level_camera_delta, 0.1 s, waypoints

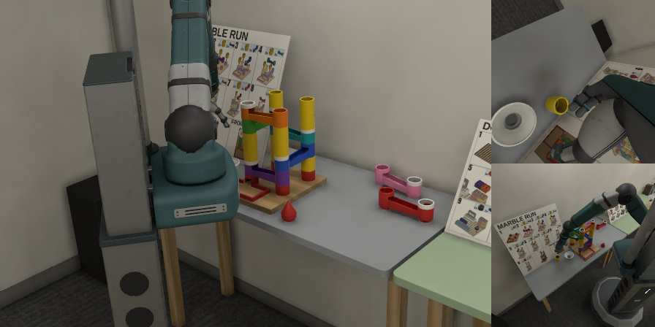R -125 703 1918, 49 87 -4, -65 39 65, 55, tips 15 12 124, 21 82 125, 4 82 125. Base. Camera 855, -2 40 92, 100 6 0

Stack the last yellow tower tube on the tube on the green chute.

R483551537534530518501t500500500i500500500m500500500 B501500500
